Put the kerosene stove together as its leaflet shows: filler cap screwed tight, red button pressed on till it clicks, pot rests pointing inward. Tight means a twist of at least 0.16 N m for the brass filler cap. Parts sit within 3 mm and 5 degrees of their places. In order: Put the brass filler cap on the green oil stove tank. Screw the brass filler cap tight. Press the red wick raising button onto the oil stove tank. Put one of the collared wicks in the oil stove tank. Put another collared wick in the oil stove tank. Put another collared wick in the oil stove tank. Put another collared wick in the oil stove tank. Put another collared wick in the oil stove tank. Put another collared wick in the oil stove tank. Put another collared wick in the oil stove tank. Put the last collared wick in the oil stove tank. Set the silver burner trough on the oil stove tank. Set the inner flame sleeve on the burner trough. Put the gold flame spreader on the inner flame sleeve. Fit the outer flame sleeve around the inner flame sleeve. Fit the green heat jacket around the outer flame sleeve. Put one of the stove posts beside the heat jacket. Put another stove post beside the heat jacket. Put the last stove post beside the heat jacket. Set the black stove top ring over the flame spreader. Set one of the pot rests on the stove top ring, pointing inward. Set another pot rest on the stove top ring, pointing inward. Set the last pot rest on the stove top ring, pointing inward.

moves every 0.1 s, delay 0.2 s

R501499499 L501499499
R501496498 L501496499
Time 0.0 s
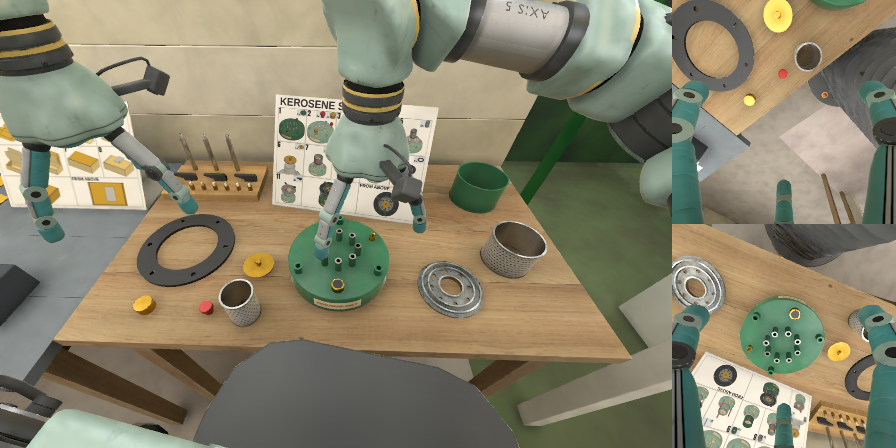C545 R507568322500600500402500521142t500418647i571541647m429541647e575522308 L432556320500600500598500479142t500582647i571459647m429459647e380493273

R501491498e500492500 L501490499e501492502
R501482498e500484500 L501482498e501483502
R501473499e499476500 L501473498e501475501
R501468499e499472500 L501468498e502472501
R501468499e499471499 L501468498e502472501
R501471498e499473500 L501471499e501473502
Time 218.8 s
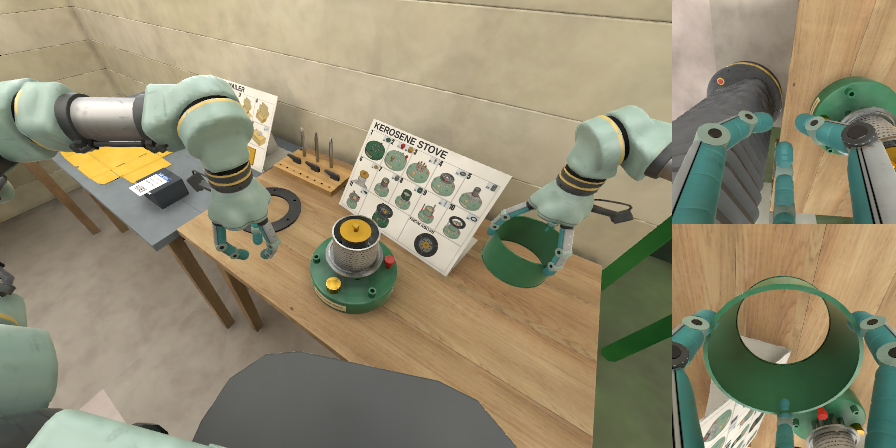C545 R597608344500600500415501448130t500426647i562537647m437538647e624545278 L462595331500600500500500600025t500521646i518490647m482490647e392535321

R437478497
R436477499
R436478501
R436478502m540472499
R437478504
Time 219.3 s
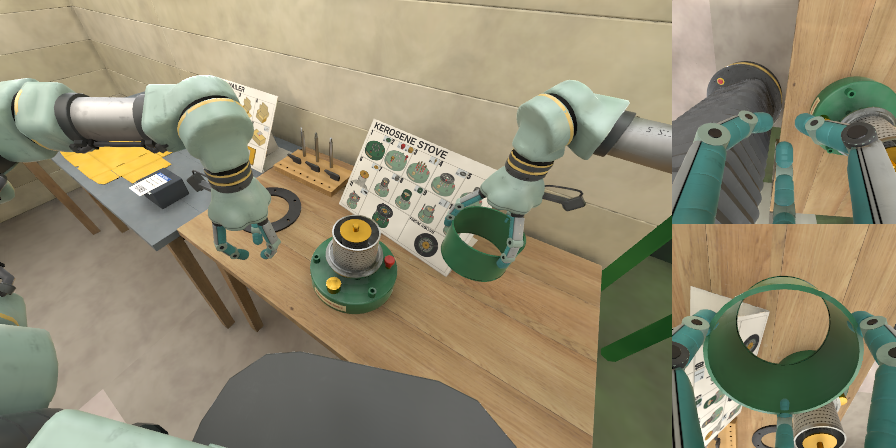C545 R569600344500600500415500448130t500426647i562537647m437538647e614540289 L462595331500600500500500600025t500521646i518490647m482490647e392535321

R438478506
R438478508
R438478510
R438478511
R439478513
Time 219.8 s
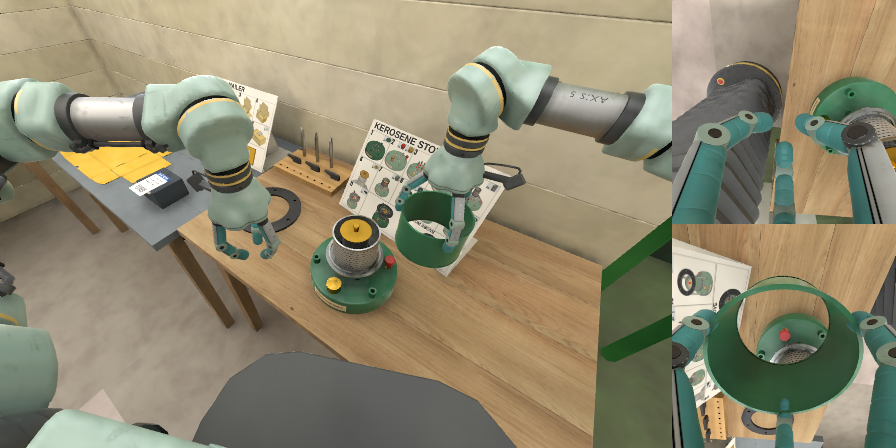C545 R543591347500600500415500448130t500426647i562536647m437537647e596535302 L462595331500600500500500600025t500521646i518490647m482490647e392535320

R440479514
R443481515500500500500i462474499m540471499
R450492514
R460506511
R474524507
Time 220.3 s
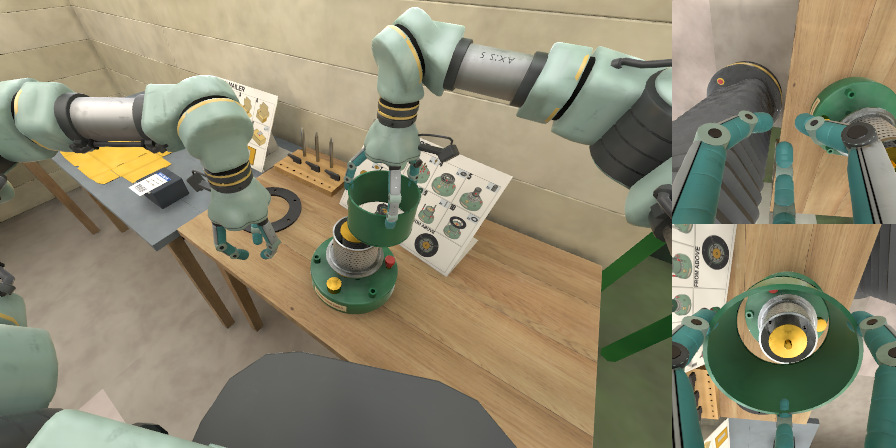C545 R518583354501600499415500448130t500426647i562536648m437537647e572529310 L462595331500600500500500600025t500521646i518490647m482490647e393535320

R487538504
R496544501
R499545499
R500543498
R500541498m539471499
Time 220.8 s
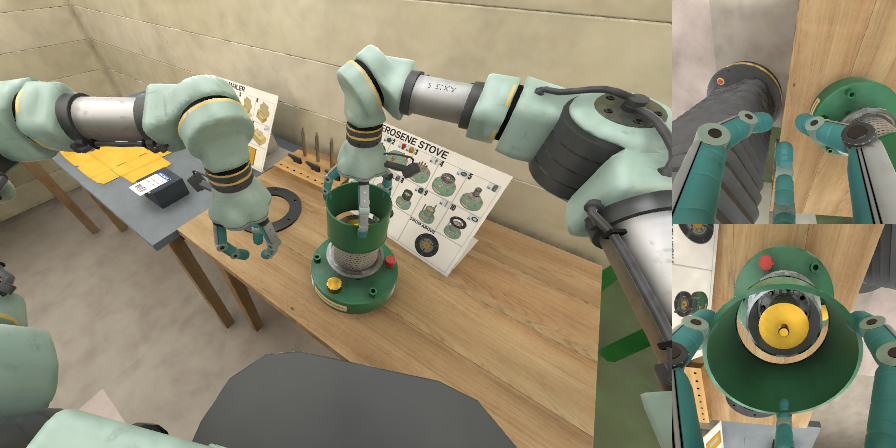C545 R510598357501600499415500448130t500426647i562536648m437537647e566539314 L462595331500600500500500600025t500521646i518490647m482490647e393535320

R501534498
R501525498
R501514498
R501505498
hold
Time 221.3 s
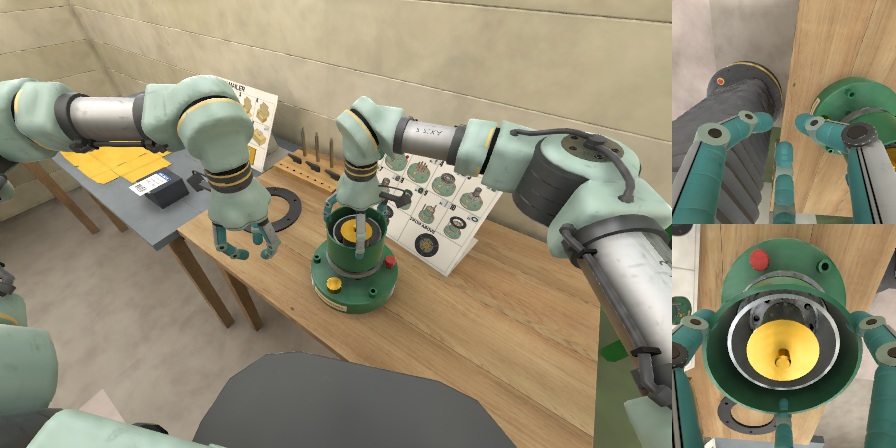C545 R510613357500600500415500448130t500426647i562536648m436536647e567549315 L462595331500600500500500600025t500521646i518490647m482490647e393535320

hold
hold
hold
R502498498
R503498498i464474499m539471499
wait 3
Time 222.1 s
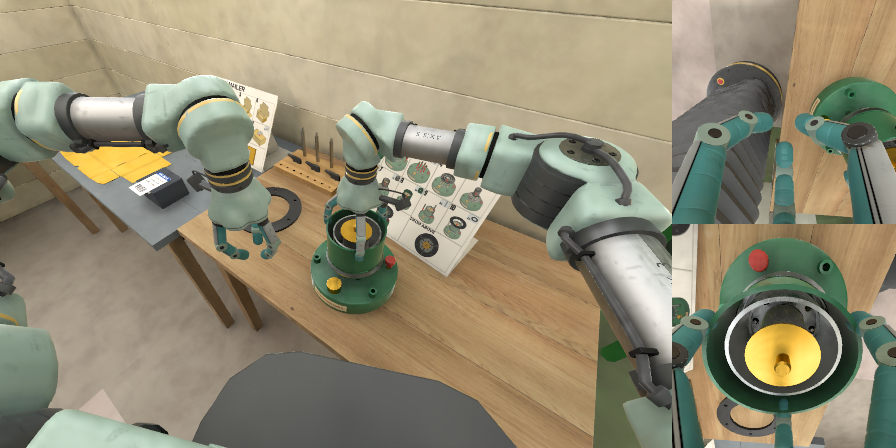C545 R511613357500600500415500448130t500426647i562536648m436536647e567549315 L462595331500600500500500600025t500521646i518490647m482490647e393535320

hold
R501497498
R501496496
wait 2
R500497498
R500498499
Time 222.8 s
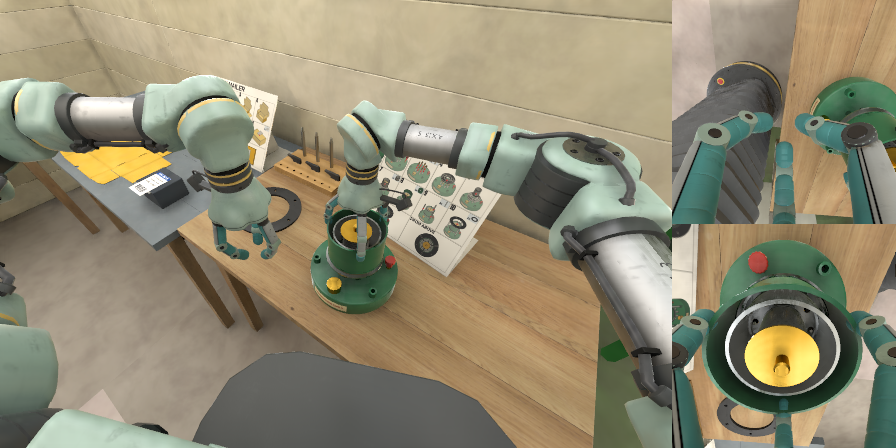C545 R511613356500600500415500448130t500425647i562536648m436536647e568549314 L462595331500600500500500600025t500521646i518490647m482490647e393535320

R500500499
R501501498
R501503498
R501503498i465475500m539470499
R501504499
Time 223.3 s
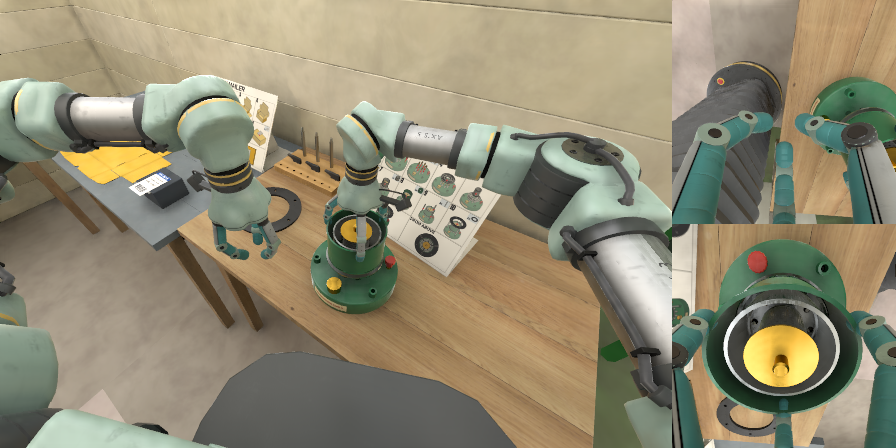C545 R511613356500600500415500448130t500425647i562536648m436536647e568549315 L462595331500600500500500600025t500521646i518490647m482490647e393535320

R501503499
R501502499
hold
hold
Rt499516503i483487503m520485503
R501499498t500501500i500500501m500500501
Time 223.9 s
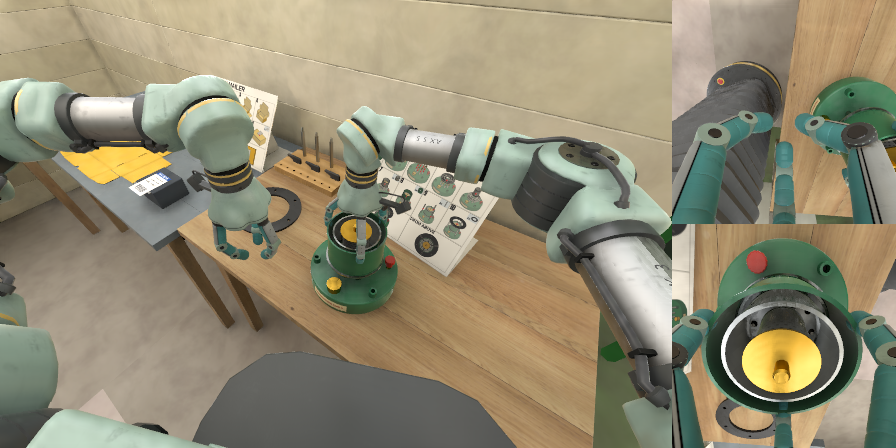C545 R511615356500600500415500448132t500424647i563536648m436536647e567550315 L462595331500600500500500600025t500521646i518490647m482490647e393535321

Rt500499500i501501500m499501500
R501498498t500498500i502501500m498501500
R500497498t500497500i503501500m498501500
R500495498t500496501i506503500m495503500
R500490498t500495500
R501483498t500497500i504502499
R503474498t500499500
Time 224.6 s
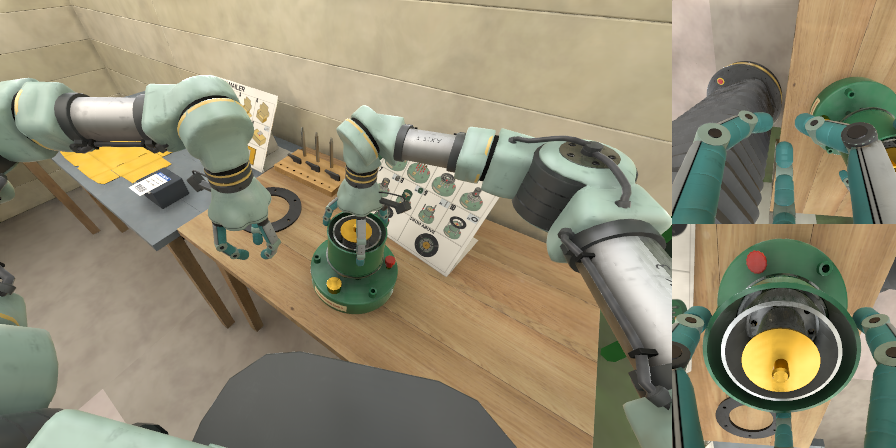C545 R511614356500600500415500448142t500418647i569540647m430540647e567550315 L462595331500600500500500600025t500521646i518490647m482490647e393535320

R508468495t500501500
R522467488
R538469479
R552474472
R559479468
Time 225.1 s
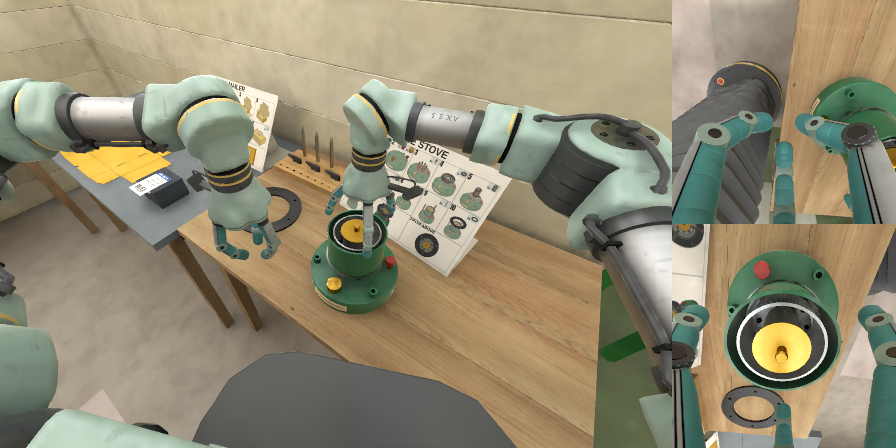C545 R517602353500600500415500448142t500418647i571540647m429541647e575541312 L462595331500600500500500600025t500521646i518490647m482490647e393535320

R562483466
R562485465
R562486465
R562486465
R563488465
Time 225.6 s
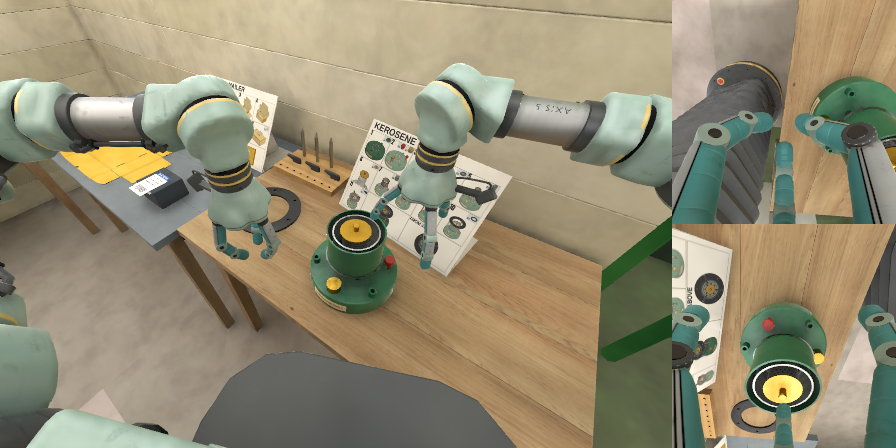C545 R542595339500600501415500448142t500418647i571540647m429541647e600536300 L462595331500600500500500600025t500521646i518490647m482490647e392535320

R563490466
R558496468
R551501472
R535507480
R521510488
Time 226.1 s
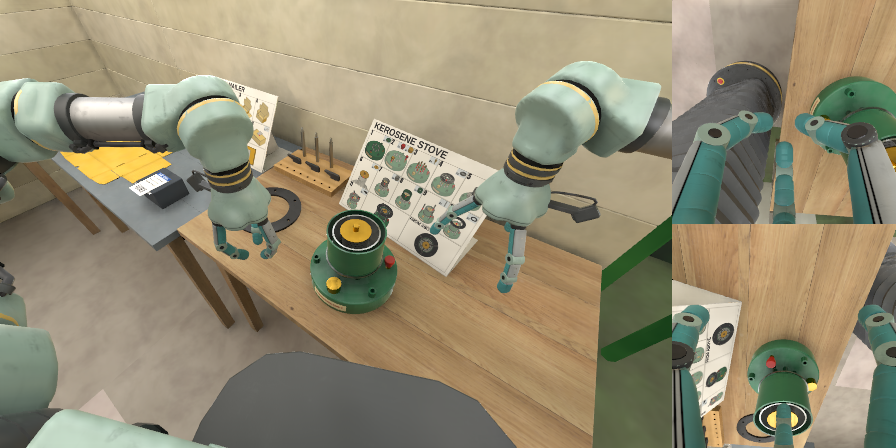C545 R567592325500600500415500448142t500418647i571540647m429541647e621535280 L462595331500600500500500600025t500521646i518490647m482490647e392535321

R509508494500500500500
hold
hold
hold
hold
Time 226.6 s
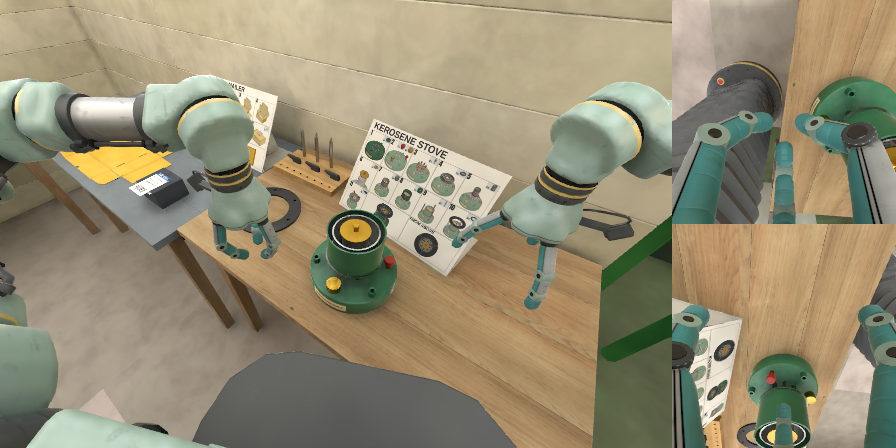C545 R573595322500600500415500448142t500418647i571540647m429541647e625537275 L462595331500600500500500600025t500521646i518490647m482490647e392535321

hold
hold
R499499500
hold
hold
R499499499
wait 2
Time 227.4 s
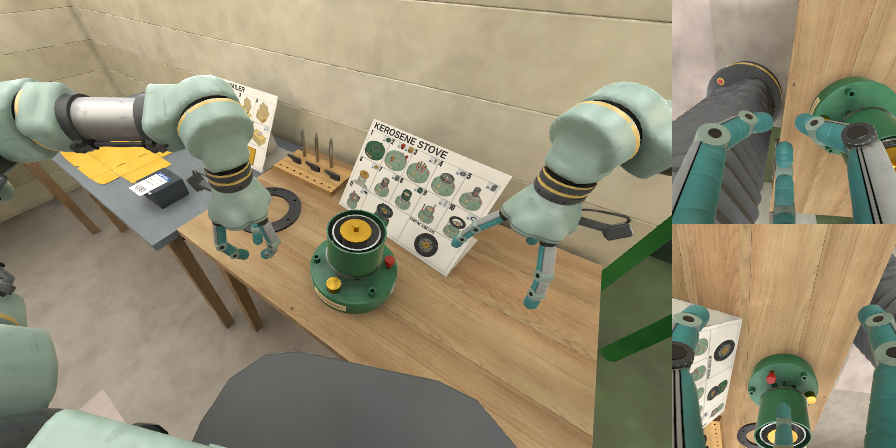C545 R572595323500600500415500448142t500418647i571540647m429541647e625537276 L462595331500600500500500600025t500521646i518490647m482490647e392535321

B500501498
B499505493
B497511486
B495518478
B494523471
B493529464
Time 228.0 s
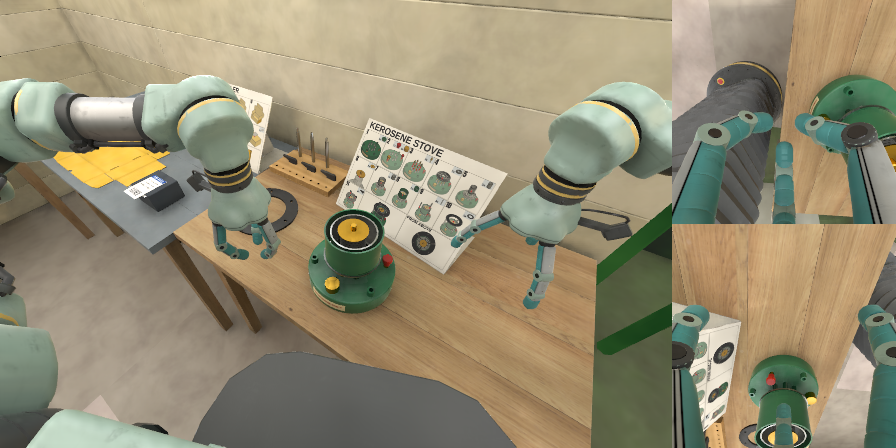C545 R572595322499600500415500448142t500418647i571540647m429540647e624537276 L461595331500600500500500600025t500521646i518490647m482490647e391535320

B492534457
B492539450
B491544444
B490549438
B489553433
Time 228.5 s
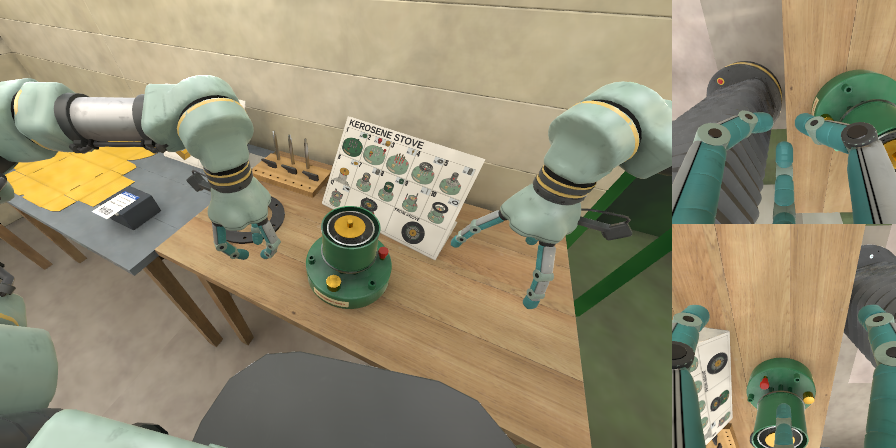C545 R572595323500600500415500448142t500418647i571540647m429541647e624537276 L462595331500600500500500600025t500521646i518490647m482490647e391535321

B489556429
B489559426
B488561423
B488563420
B488565417
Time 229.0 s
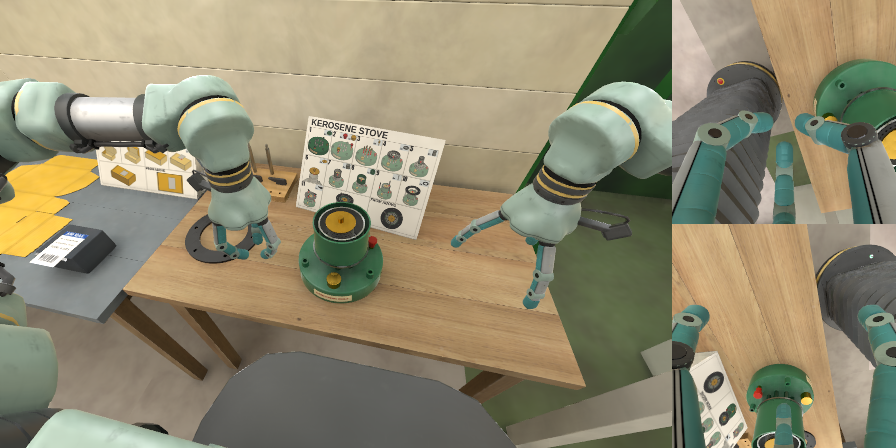C545 R572595323500600500415500448142t500418647i571540647m429540647e625538276 L462595331500600500500500600025t500521646i518490647m482490647e392535321

B488566416
B487567416
B487567417
B488566417
B488564419
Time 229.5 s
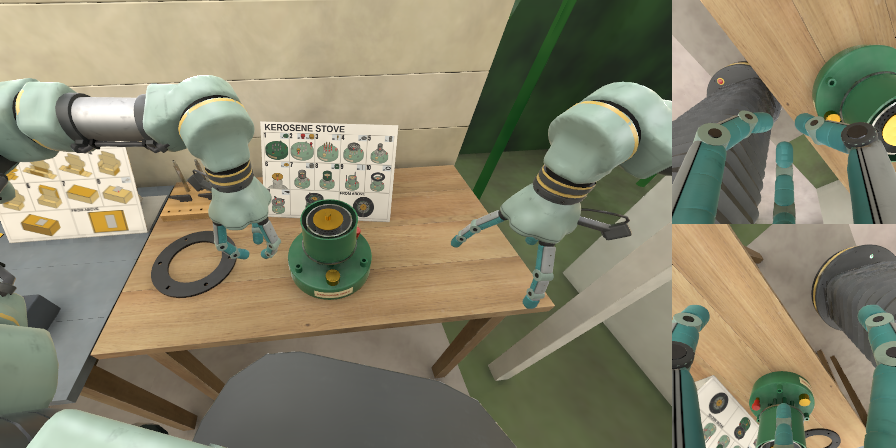C545 R572595323500600500415500448142t500418647i571540647m429541647e625538276 L462595331500600500500500600025t500521646i518490647m482490647e392535321

B488562421
B489560424
B489557428
B489553433
B490549437
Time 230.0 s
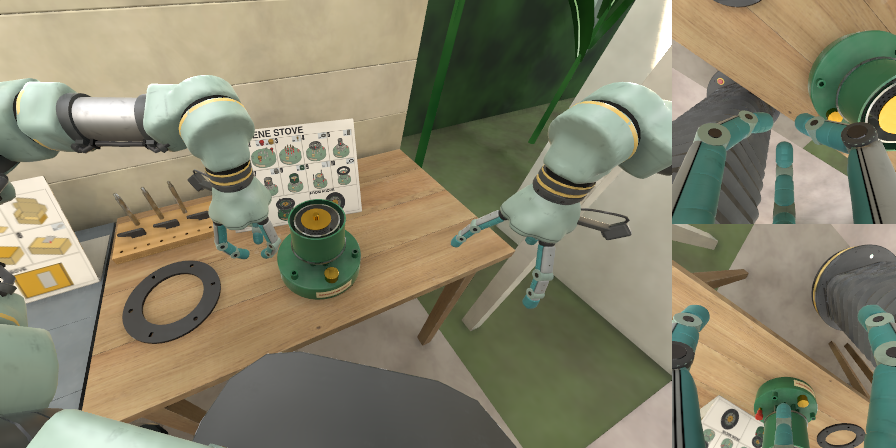C545 R572595323500600500415500448142t500418647i571540647m429541647e625538276 L462595331500600500500500600025t500521646i518490647m482490647e393535321

B491545442
B491541448
B492536455
B493531461
B494525468
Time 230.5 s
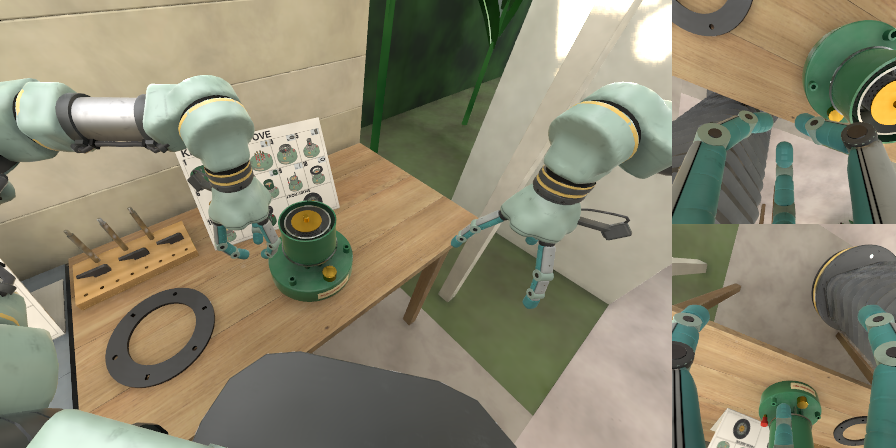C545 R572595323500600500415500448142t500418647i571540647m429541647e626538276 L462595331500600500500500600025t500521646i518490647m482490647e393535321

B495519476
R502499498 B497513483
B499507491
hold
hold
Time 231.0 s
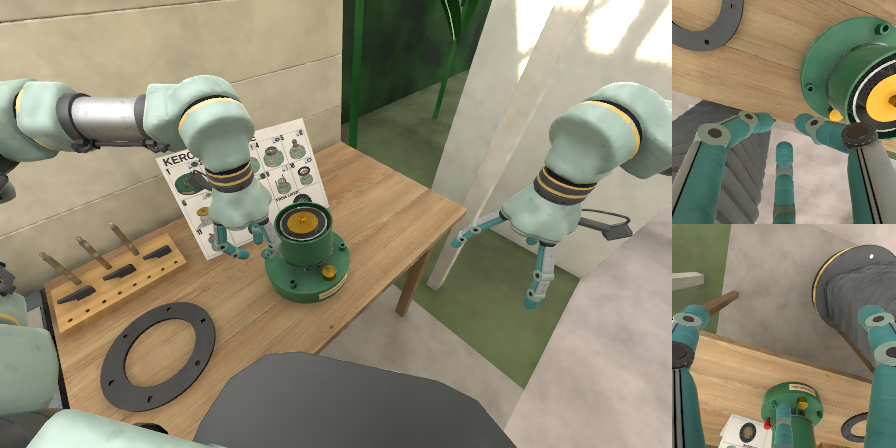C545 R573595323500600500415500448142t500418647i571540647m429541647e626538276 L462595331500600500500500600025t500521646i518490647m482490647e393535321

hold
hold
hold
hold
hold
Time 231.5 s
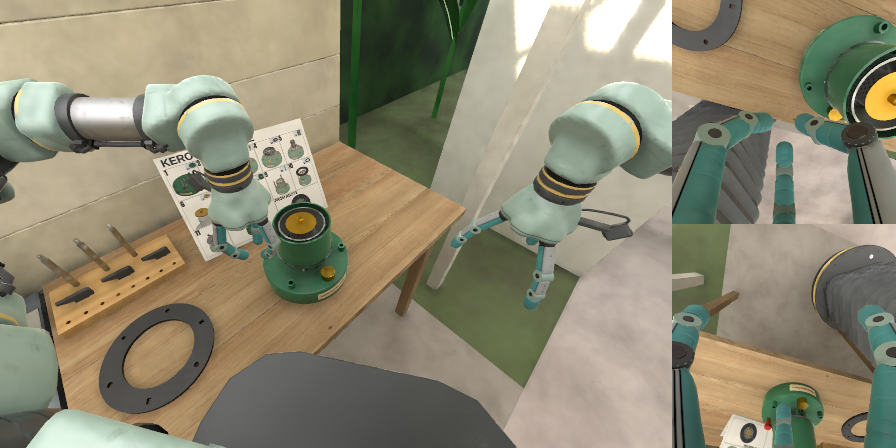C545 R572595322500600500415500448142t500418647i571540647m429541647e625537276 L462595331500600500500500600025t500521646i518490647m482490647e392535321

hold
hold
L493500501500502500500t500499500i499500500m501500500
L483501504500504500500
L465503509500508500500
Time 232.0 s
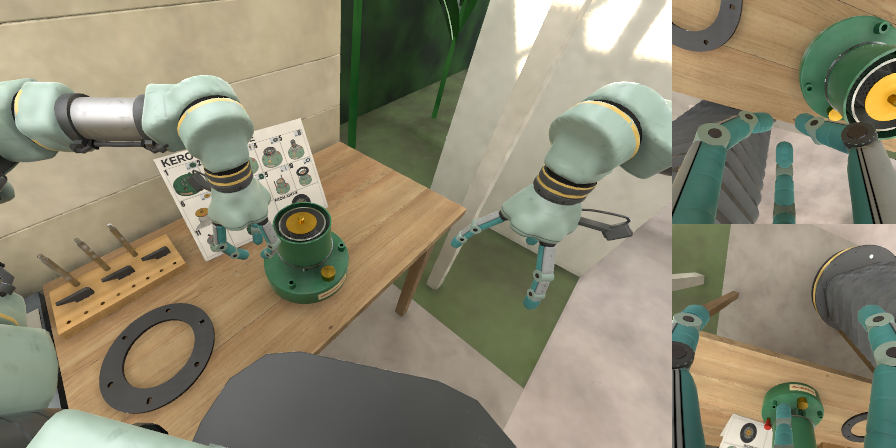C545 R572595323500600500415500448142t500418647i571540647m429541647e625537276 L461595331500600500501500600025t500521646i518490647m482490647e392535320

L450504514500512500500
L437506519500515500500
L430507521500517500500
L428507521501518500500
L427507521501518500500
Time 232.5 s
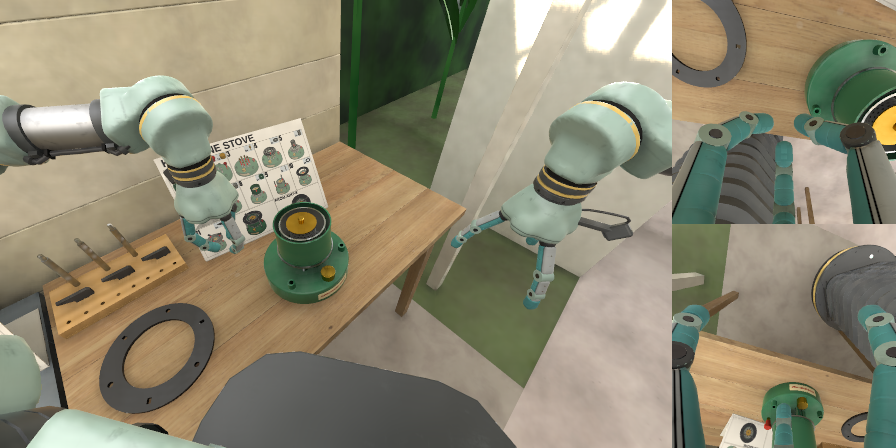C545 R572595323500600500415500448142t500418647i571540647m429541647e625537276 L441598338500600500518500598024t500520646i517490647m482490647e377539308

L428507521501518500500
L427508522500518501500
L428508522500518501500
L428507522501518501500
L428507522501518501500
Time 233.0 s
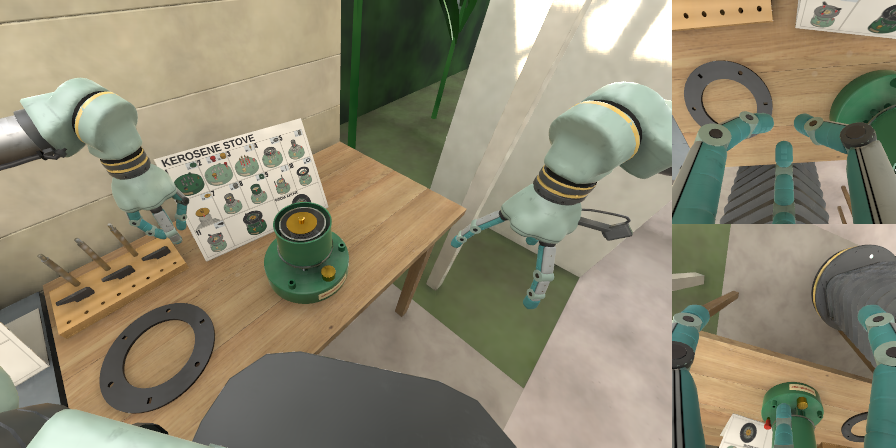C545 R572595323500600500415500448142t500418647i571540647m429541647e625537276 L410601349501600500542500591024t500520646i517490647m482490647e366544293

L427507522501518501500e497501494
L427507522500518501500
L428507522501518501500
L429508522501518501500
L430510521501518501500
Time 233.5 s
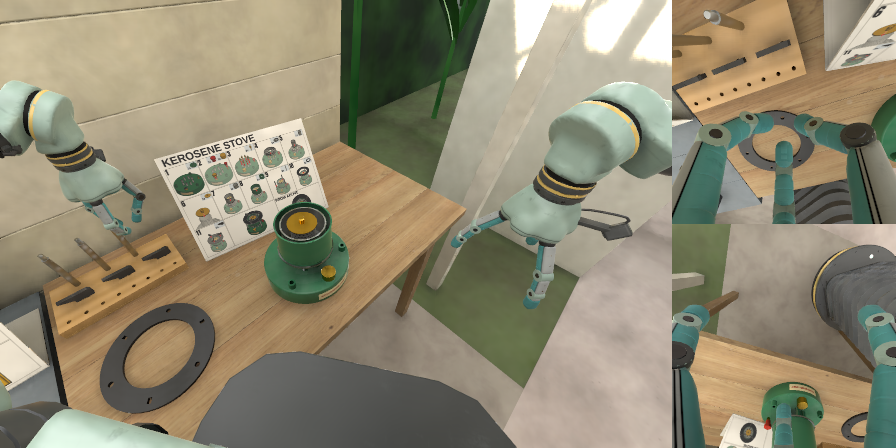C545 R572595323500600500415500448142t500418647i571540647m429541647e625538276 L378605359501600499564500577024t500520646i517490647m482490647e364545290

L437513519501517501500
L447515516501514501500
L464516511501510501500
L480515507501506501500
L492510503
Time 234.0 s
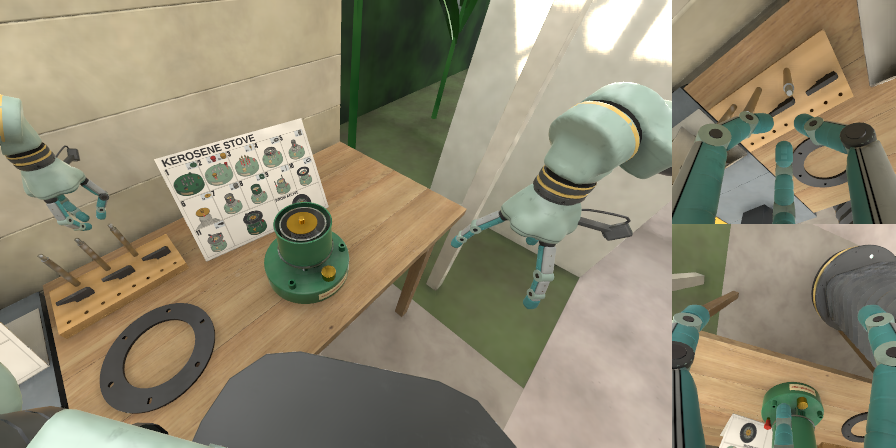C545 R572595323500600500415500448142t500418647i571540647m429541647e626538276 L353612367501600500580500561024t500520646i517490647m482490647e369546299

L498504500
hold
hold
hold
hold
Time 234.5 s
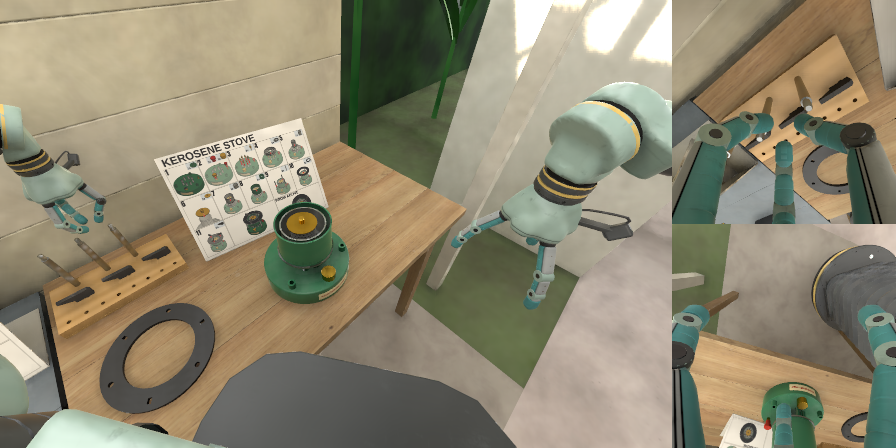C545 R572595323500600500415500448142t500418647i571540647m429541647e626538276 L350615369500600500581500558024t500520646i517490647m482490647e370548301

L502497499
L503497498
L504497498
hold
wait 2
L502493499
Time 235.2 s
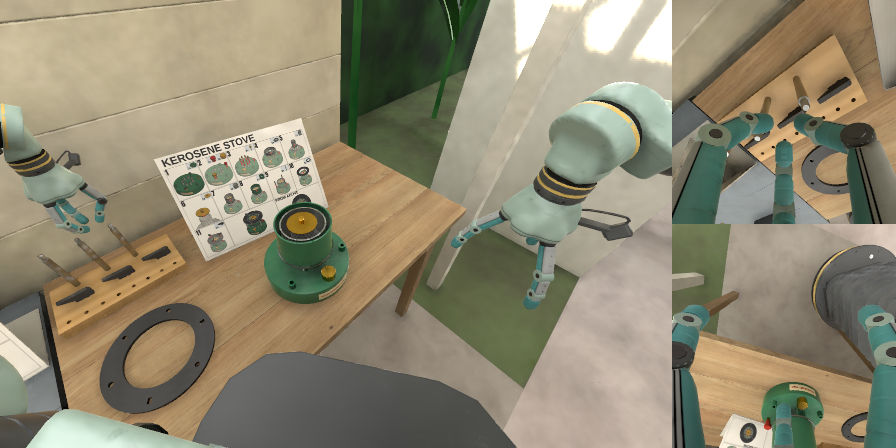C545 R572595323500600500415500448142t500418647i571540647m429541647e626538276 L351614369500600500581500559024t500520646i517490647m482490647e370548300

L504489501
L509491505
L514497509
L515503510
L513506509
L508504504
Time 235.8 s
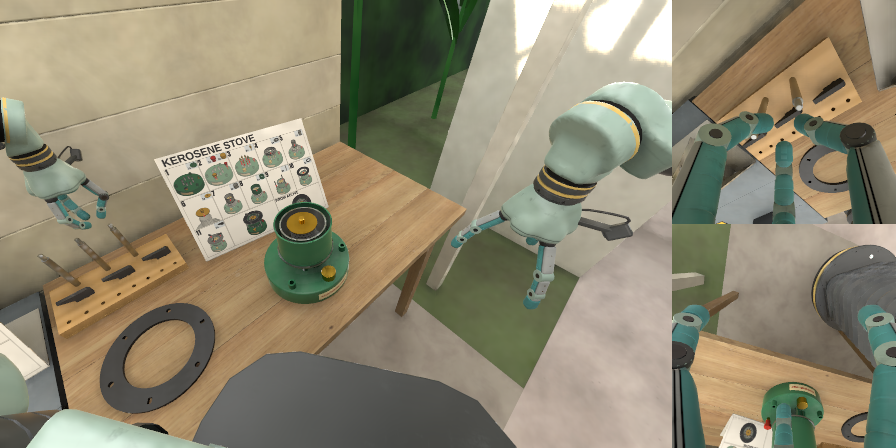C545 R572595323500600500415500448142t500418647i571540647m429541647e626538276 L354613371500600500581500559024t500520646i517490647m482490647e372547303

L505501501
hold
hold
hold
hold
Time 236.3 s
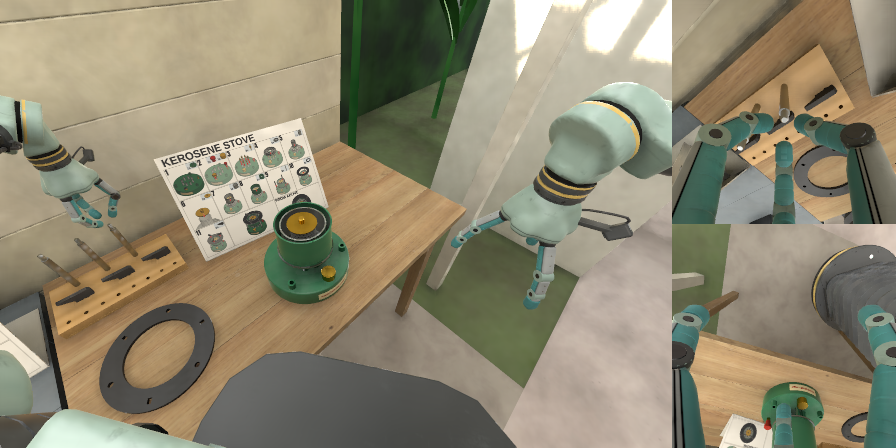C545 R572595322500600500415500448142t500418647i571540647m429540647e626537276 L357615373500600500581500559024t500520646i517490647m482490647e373547304

L501505499
L501512499
L500517498
L500516498
L501511498
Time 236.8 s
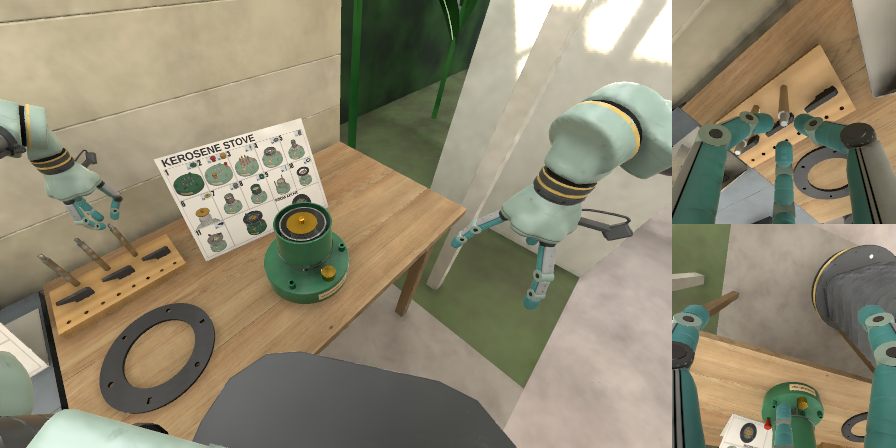C545 R572595323500600500415500448142t500418647i571540647m429540647e625537276 L356618373500600500581500558024t500520646i517490647m482490647e373549304

hold
hold
Lt500496500i496503500m504502500
Lt500495500i495503500
L500499498i495503500m505503500
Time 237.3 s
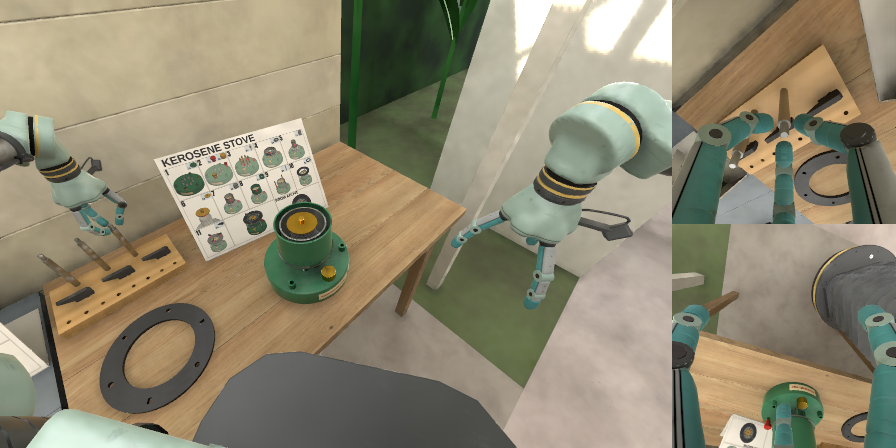C545 R572595323500600500415500448142t500418647i571540647m429541647e625537276 L357622373500600500581500558023t500519646i517490647m483490647e373550305

Lt500495500i495503499m505503500
Lt500495500i495503499m505503500
Lt500495500i495503500m505503500
Lt500495500i496502500m505503500
Lt500497498i496502497m505503497
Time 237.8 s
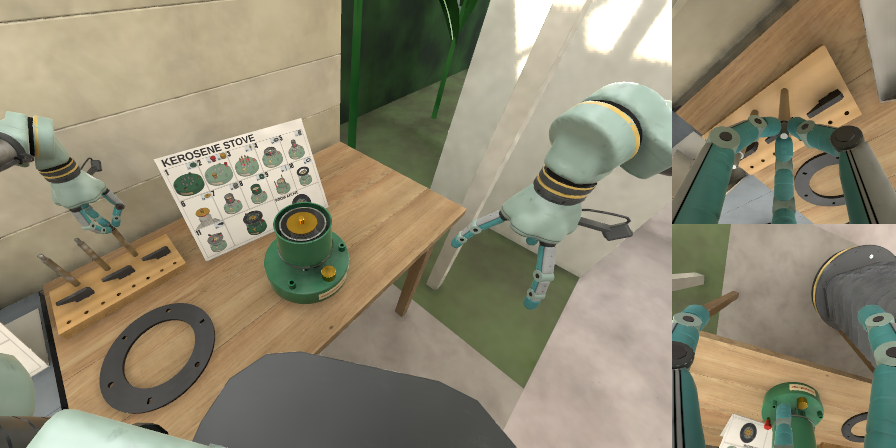C545 R572595323500600500415500448142t500418647i571540647m429541647e626537276 L356622373500600500581500558007t500512647i510494647m489494647e373551304

Lt500492495i489507492m512507492
Lt500486491i482511486m519511486
Lt500485491i481511486m520511486
Li481510487
L502498499
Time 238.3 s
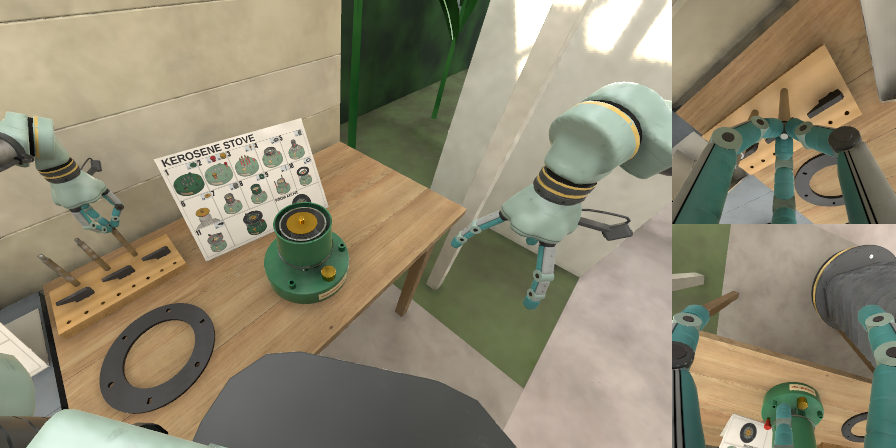C545 R572595323500600500415500448142t500418647i571540647m429541647e626537276 L356622373500600500581500559003t500510646i508496646m491495646e373551304

Lm519511487
L501499499
L501499498
L501500498
hold
